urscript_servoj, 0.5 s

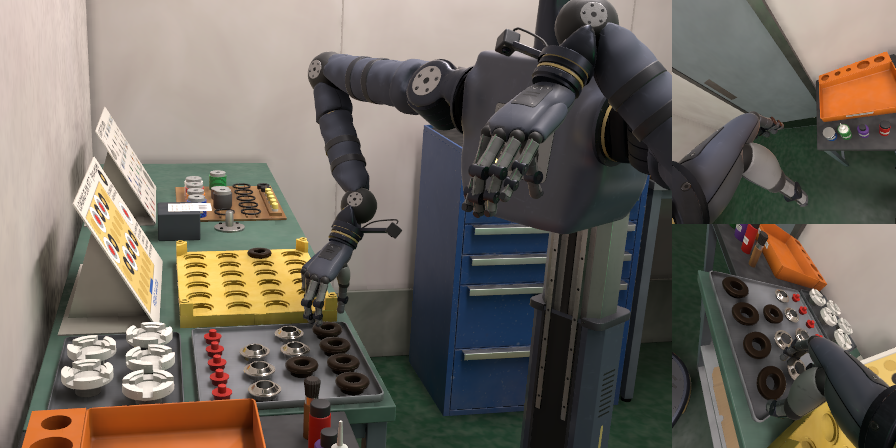R joints 34 94 -107 135 -34 -38 105, 235 -333 875, 0 0 -100, 98 20 0, 64, tips 14 7 124, 24 87 125, 6 86 126, -10 40 66, -21 39 59. L joints 71 50 -31 124 67 -115 51, 467 250 1272, 0 0 -100, -100 0 0, 96, tips 15 12 123, 21 -106 124, 4 -106 125, -13 -107 122, -28 -104 102. Torso joints 805. Base. Camera 1276 876 1524, -63 -72 -28, -76 65 3
servoj([0.5861, 1.6451, -1.8745, 2.3563, -0.5855, -0.6698, 1.8249]) # right
rq_move(85) # right
set_thumb([0.014, 0.007, 0.124]) # right
set_index([0.024, 0.087, 0.125]) # right
set_middle([0.006, 0.086, 0.126]) # right
set_ring([-0.010, 0.040, 0.066]) # right
set_little([-0.021, 0.039, 0.059]) # right
servoj([1.2434, 0.8777, -0.5380, 2.1596, 1.1717, -2.0094, 0.8829]) # left
rq_move(0) # left
set_thumb([0.015, 0.012, 0.123]) # left
set_index([0.021, -0.106, 0.124]) # left
set_middle([0.004, -0.106, 0.125]) # left
set_ring([-0.013, -0.107, 0.122]) # left
set_little([-0.028, -0.104, 0.102]) # left
set_torso([0.805])
set_base([0.000, 0.000, 0.0000])

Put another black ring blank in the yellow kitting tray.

servoj([0.5654, 1.5659, -1.8914, 2.2802, -0.6393, -0.6945, 1.8839]) # right
rq_move(111) # right
set_thumb([0.015, 0.009, 0.124]) # right
set_index([0.024, 0.085, 0.125]) # right
set_middle([0.006, 0.084, 0.126]) # right
set_little([-0.021, 0.040, 0.059]) # right
